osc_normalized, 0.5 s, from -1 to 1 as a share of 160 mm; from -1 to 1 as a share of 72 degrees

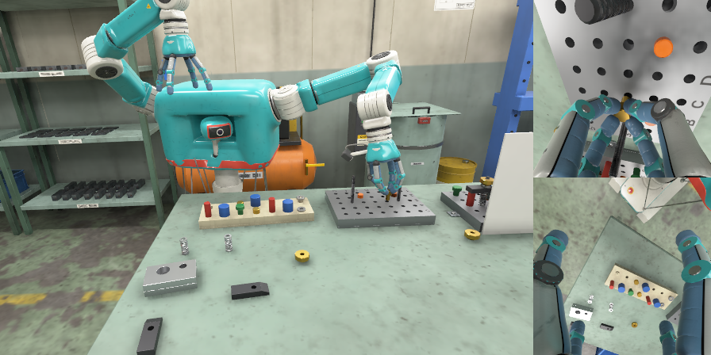R 352 39 322, 0 0 -100, 0 100 0, 126, tips 0 -73 123, 72 0 123, 0 72 123, -72 0 123. L 363 575 60, 17 21 -96, -51 -82 -27, 11, tips 0 11 123, 11 0 123, 0 -13 122, -14 0 123. Base. Camera 1156 452 395, -91 -22 -36, -22 97 -4

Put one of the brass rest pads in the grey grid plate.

[0.000, 0.000, 0.000, 0.000, 0.000, 0.000, -1.00, 0.000, 0.000, 0.000, 0.000, 0.000, 0.000, 0.000, 0.000, 0.000, 0.000, 0.000, 0.000, -0.010, 0.004, -0.024, 0.000, 0.000, 0.000, 1.00, 0.000, 0.000, 0.000, 0.006, 0.000, -0.006, 0.000, 0.000, 0.000, 0.000, 0.000, 0.000, 0.000, 0.000, 0.000]
